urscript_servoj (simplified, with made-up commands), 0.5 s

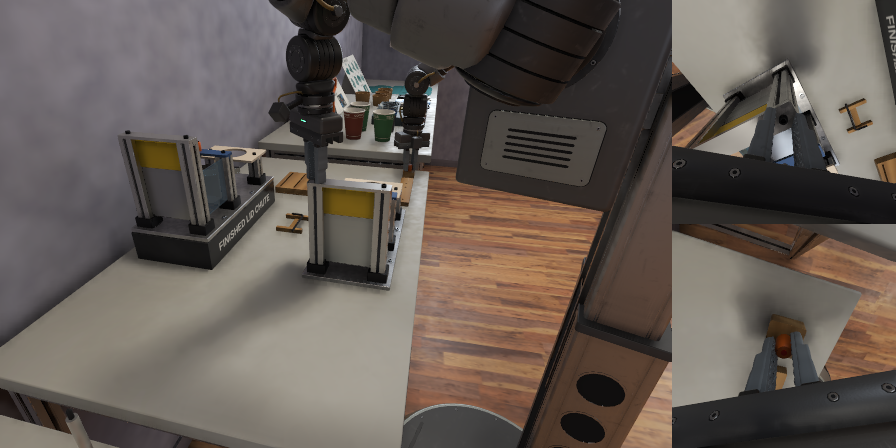R joints 86 60 -124 76 -53 6 -29, 474 -570 836, 0 -1 -100, -68 -74 1, 17. L joints 111 9 -113 120 -63 8 85, 419 79 1028, 0 0 -100, 92 -40 0, 20. Torso joints 805. Base. Camera 14 666 1301, 46 -75 -47, -85 -53 1
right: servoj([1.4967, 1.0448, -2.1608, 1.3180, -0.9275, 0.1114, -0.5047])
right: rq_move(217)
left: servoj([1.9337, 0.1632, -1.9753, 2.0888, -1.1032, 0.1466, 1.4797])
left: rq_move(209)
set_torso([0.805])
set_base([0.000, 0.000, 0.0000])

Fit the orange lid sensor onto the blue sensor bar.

right: servoj([1.4951, 1.0442, -2.1608, 1.3166, -0.9261, 0.1118, -0.5049])
right: rq_move(254)
left: servoj([1.8859, 0.1798, -1.9119, 2.0848, -1.1777, 0.1353, 2.6470])
set_torso([0.806])
set_base([0.000, 0.000, -0.0004])
